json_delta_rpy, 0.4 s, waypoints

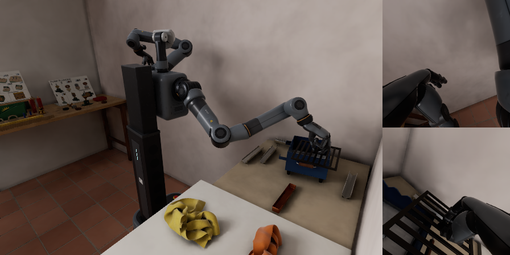R 363 -758 948, 3 -3 -100, 28 -96 3, 2, tips 16 39 123, 24 57 125, 6 57 124, -14 42 57. L 143 353 1238, 0 1 -100, -92 -38 0, 96, tips 17 13 122, 29 -106 123, 6 -107 125, -18 -107 121. Base. Camera -605 -1107 1424, 56 74 -37, 79 -62 -4

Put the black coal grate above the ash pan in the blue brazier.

{"right": {"position": {"x": 83.4, "y": 55.8, "z": -0.8}, "rotation": {"roll": -0.2, "pitch": -0.3, "yaw": 3.5}, "grip": 0.00, "thumb": {"thumb_x": 6.5, "thumb_y": 32.4, "thumb_z": -16.5}, "index": {"index_x": -1.0, "index_y": -17.7, "index_z": -7.9}, "middle": {"middle_x": 0.0, "middle_y": -15.9, "middle_z": -9.0}, "ring": {"ring_x": 0.2, "ring_y": -0.8, "ring_z": 0.5}}, "left": {"position": {"x": -0.7, "y": 1.5, "z": -0.4}, "rotation": {"roll": -0.1, "pitch": 0.0, "yaw": 0.0}, "thumb": {"thumb_x": 0.0, "thumb_y": -0.1, "thumb_z": 0.0}}}
